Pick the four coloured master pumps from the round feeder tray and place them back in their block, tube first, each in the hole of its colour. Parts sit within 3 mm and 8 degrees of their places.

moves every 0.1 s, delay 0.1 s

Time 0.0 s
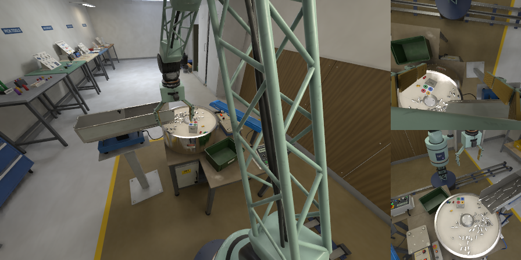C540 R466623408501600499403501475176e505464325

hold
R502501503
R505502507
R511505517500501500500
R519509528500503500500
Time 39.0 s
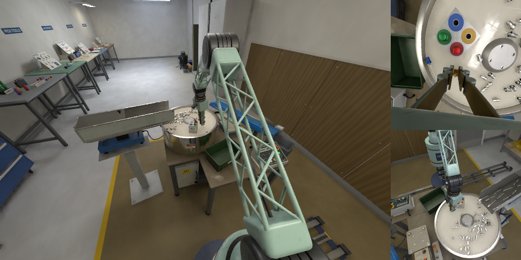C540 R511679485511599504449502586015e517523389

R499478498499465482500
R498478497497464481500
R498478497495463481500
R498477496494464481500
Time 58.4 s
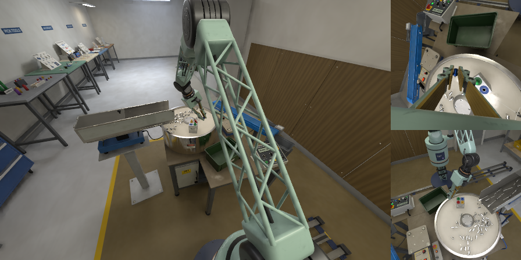C540 R512653469548587515433547442015e502503372

R482481493488470474500
R479483494488472472500
R477485495489474471500
R475487495489475469500
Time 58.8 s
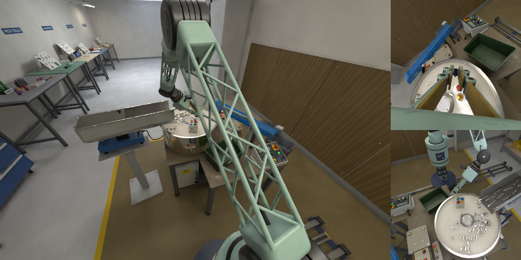C540 R504645467567570526483548414015e487504367

R474491495490476468500
R473497497491478466500
R473501499492481465500
R473504500493484465500
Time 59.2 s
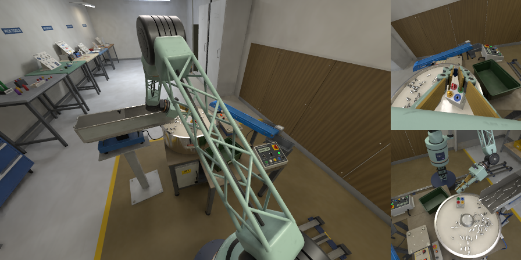C540 R493641466580542543532530410015e470513364

R477507501495487467500
R481509501497489472500
R488509501499493480500
R495507500500496488500
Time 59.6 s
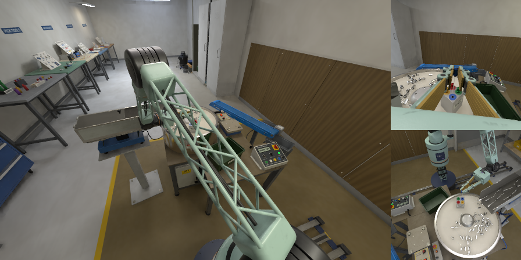C540 R484643466583512555555504416015e454532367

hold
R501503500
hold
hold
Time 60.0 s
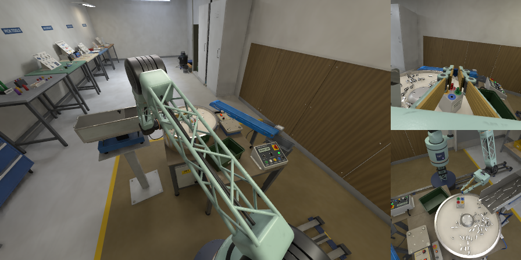C540 R483645466582506557557500418015e451539369

hold
R499504500
R499510500
R499520500
R500528500
